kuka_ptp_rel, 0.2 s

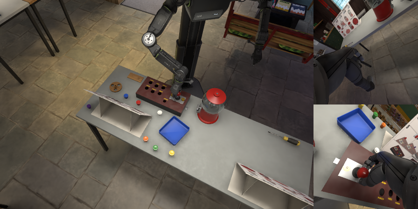R joints 39 48 -71 92 40 -73 102, 457 -261 920, -22 29 -93, 56 -74 -37, 30, tips 12 17 105, 19 59 105, 6 59 105, -8 34 52, -18 34 47. L joints -50 65 7 114 48 -22 5, 307 374 953, 0 0 -100, -94 35 0, 33, tips 13 -8 92, 13 -70 93, 5 -37 62, -8 -34 55, -18 -33 50. Torso joints 941. Base. Camera 1244 -587 2090, -53 11 -84, 21 98 0

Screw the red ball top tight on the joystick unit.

R: PTP_REL {A1 0.34, A2 0.33, A3 -0.72, A4 0.11, A5 -0.13, A6 1.56, A7 -3.79}
R: GRIP(30.2)
R: SET_thumb({thumb_x -1.8, thumb_y -7.9, thumb_z 1.1})
R: SET_index({index_x 0.6, index_y 1.5, index_z 0.4})
R: SET_middle({middle_x 0.0, middle_y 2.8, middle_z -0.1})
R: SET_little({little_x -0.2, little_y 0.0, little_z -1.0})
L: GRIP(33.1)
